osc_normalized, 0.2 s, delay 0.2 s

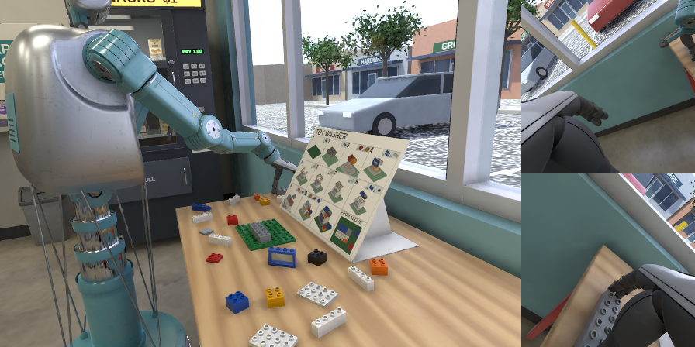R 638 -242 19, 0 0 -100, 83 -55 0, 96, tips 15 -12 123, 22 106 124, 4 107 125. L 396 104 243, 0 0 -100, -100 0 0, 96, tips 15 12 123, 21 -106 124, 4 -106 125. Base. Camera -250 -1079 385, 65 72 -24, 73 -68 -7

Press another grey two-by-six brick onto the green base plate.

[0.000, 0.000, 0.000, 0.000, 0.000, 0.000, -0.87, 0.000, 0.035, 0.003, 0.000, -0.026, 0.003, 0.000, -0.028, 0.001, 0.000, 0.000, 0.000, 0.000, 0.000, 0.000, -1.00, 0.000, 0.000, 0.000, 0.000, 0.000, 0.000, 0.000, 0.000, 0.000, 0.000, 0.000, 0.000]
